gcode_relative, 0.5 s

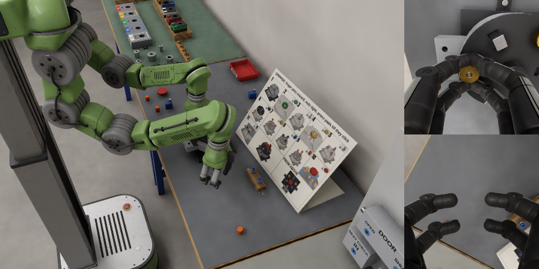R 425 -399 123, 0 0 -100, 76 65 0, 29, tips 18 -23 130, 18 23 131, -18 23 131, -18 -23 130. L 453 -150 98, 0 0 -100, 100 0 0, 0, tips 19 3 146, 18 -4 146, -18 -3 146, -18 3 145. Base. Camera 134 -1057 1012, 25 67 -70, 94 -35 -1

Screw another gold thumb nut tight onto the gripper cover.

T1 G91 G1 X0.0 Y0.0 Z0.0 A0.0 B0.0 C0.0 S29.0
T2 G91 G1 X-0.7 Y0.5 Z-0.2 A0.1 B-0.1 C-59.0 S0.0
T2 M100 (index) 0.0 1.1 -0.8
T2 M100 (middle) 0.0 1.4 0.0
T2 M100 (ring) 0.0 -1.3 -0.9
